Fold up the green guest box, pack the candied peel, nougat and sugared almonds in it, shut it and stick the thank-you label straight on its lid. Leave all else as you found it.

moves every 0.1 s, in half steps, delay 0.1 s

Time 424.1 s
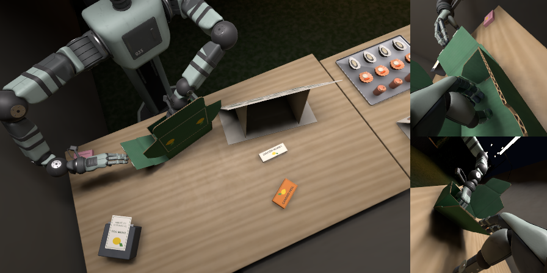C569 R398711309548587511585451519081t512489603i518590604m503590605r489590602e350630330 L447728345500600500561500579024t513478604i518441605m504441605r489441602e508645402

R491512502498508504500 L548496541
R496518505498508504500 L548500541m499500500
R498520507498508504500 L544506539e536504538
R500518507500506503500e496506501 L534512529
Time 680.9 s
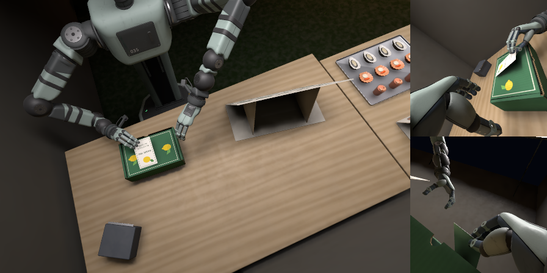C569 R418706327582531452523405478000t513535604i518544605m504542605r490539601e329675356 L470691335486597478550526582070t513502605i518420606m504419605r489419602e524615417

R499510506e499512506
R499510506
R499508504e496512507
R499508504
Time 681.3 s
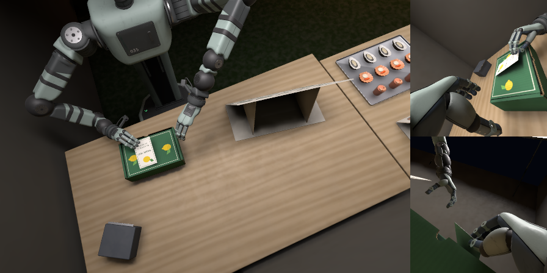C569 R418708327582531452523405478000t513535604i518544605m504542605r490539601e329677358 L470691335486597478550526582070t513502605i518420606m504419605r489419602e524615417

hold
hold
L498498500
Re495502503 L486500491500504500500
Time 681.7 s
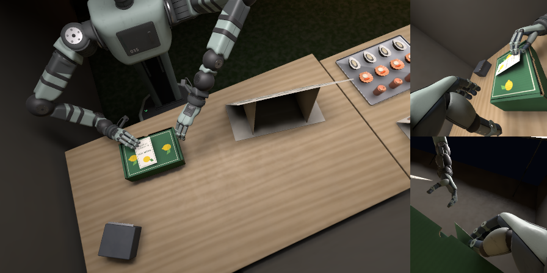C569 R417709328582531452523405478000t513535604i518544605m504542605r490539602e328678358 L470691335486597478550526582070t513502605i518420606m504419605r489419602e524615417

R502500502500500502500 L470504481500506500500
R500500502499500504500e490500508 L452506469500510500500
R500500500499500504500 L439506460498512502500
R500500502499498504500e490500508 L436506457498514502500
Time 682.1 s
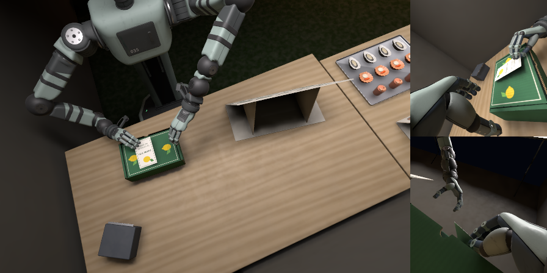C569 R417710328581532451525405479000t513534604i518544605m504542605r490539602e327678359 L462692330485597479555526579070t513502605i518420606m504419605r489419602e520616411

R502500502497498505500 L438508455498514502500
L436506457498514502500
R502498500499498504500e492498506 L436508459500512500500
R502498500499498506500 L438508457500512500500
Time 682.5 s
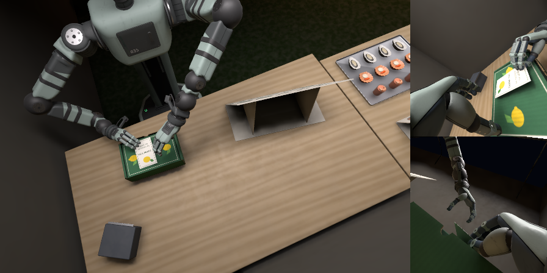C569 R417710327581533452527406480000t513534604i518544605m504542605r490539602e326678360 L450694321483596479562527574070t513502605i518420606m504419605r489419602e510620399

L438510457498514502500
R502500502499500504500 L438512457498514502500
R503500503499498506500 L439516460498512502500
R502500502497498505500 L439524463498512502500
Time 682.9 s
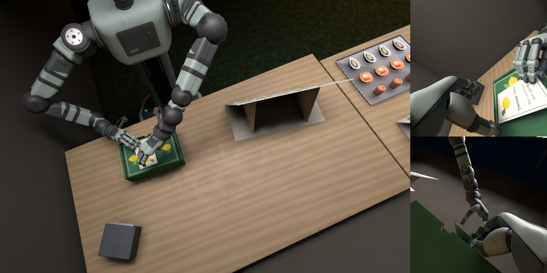C569 R418710327580536452531407481000t513534604i518544605m504542605r490539602e324677361 L435697310480596481569527567070t513502605i518420606m504419605r489419602e499625389

R502500502497500503500 L441532470498514502500
R502500502499500504500 L454532475498512502500
L467524482498508502500
L484512490
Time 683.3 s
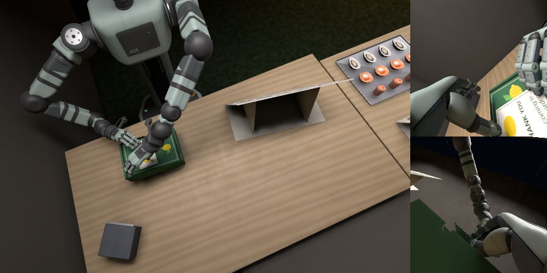C569 R418710327579538452534407483000t513534604i518544605m504542605r490539602e324676361 L423703303477596482575529560070t513502605i518420606m504419605r489419602e488635382

hold
L502498502500500500500
L501498504
hold
R500500502500498502500 L502504502
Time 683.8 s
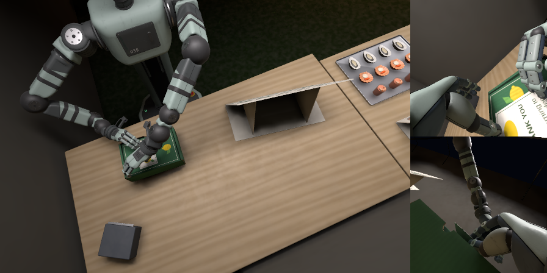C569 R418710327579538452534408483000t513534604i518544605m504542605r490539602e323676361 L421704302477596482575529559070t513502605i518420606m504419605r489419602e485638381

Rt499509496m500496498r501498499 L502508502
R498498500500498500500 L501510504
R498498500500498500500 L501508504
R498500500500498500500 L501508504
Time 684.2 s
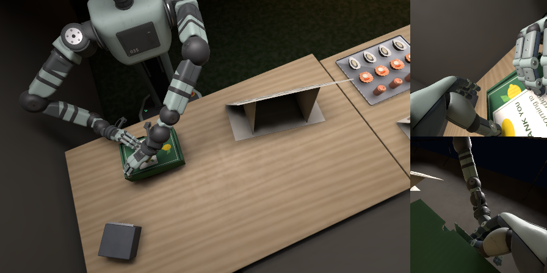C569 R418710327579538453535408484000t513534604i518544605m504542605r490539601e323675361 L422706302477596482575529559070t513502605i518420606m504419605r489419602e485638381

R500500502 L499508504
R502498502 L502498502
L502494502
hold
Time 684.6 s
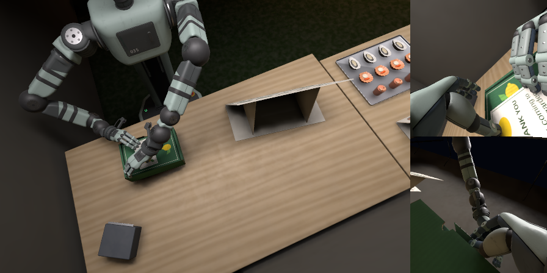C569 R417710327580538454535408484000t513534604i518544605m504542605r490539601e323675362 L422707302477596482575529559070t513502605i518420606m504419605r489419602e485639381

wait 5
L502500502
hold
L500502502
hold
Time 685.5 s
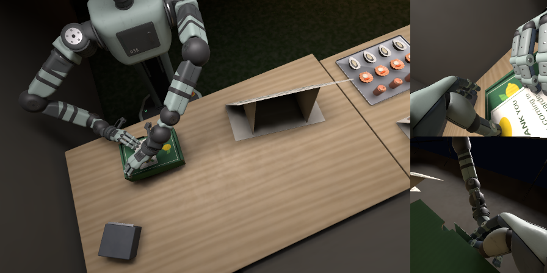C569 R417710327580538454535408484000t513534604i518544605m504542605r490539601e323675362 L422707302477596482575529559070t513502605i518420606m504419605r489419602e485639381

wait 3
L502500502
L500502502
hold
L499504504
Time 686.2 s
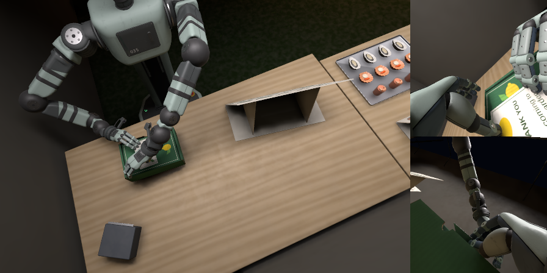C569 R417710327580538454535408484000t513534604i518543604m504542605r490539601e323675362 L421707302477596482575529559071t513503605i518420606m504419605r489419602e485640380

Rt500510496i499498499r500499499
hold
L502504502
Lt501499500
hold
Lt500498500
Rt501500500i500502500m500503500r500504501
Rt501500500i499502500r500502500
Rt500501500i499502500r500502500
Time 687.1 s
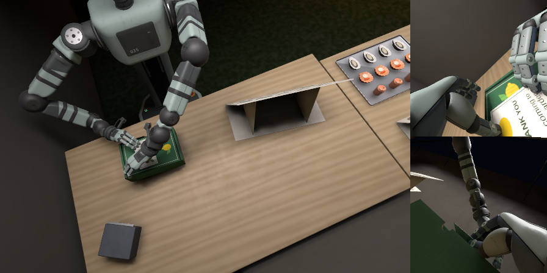C569 R417710327580538454535408484000t513533604i517545604m504543605r490541601e323675362 L421708302478596482575529559071t513503604i518420606m504419605r489419602e484640380

Rt500501500i499502500m501503500r500503501
Ri500502500m500503500r500504501 L501502504
Ri500502500r500504501
Ri500502500m500503500r500504501
Ri500502500m500504501r500504501
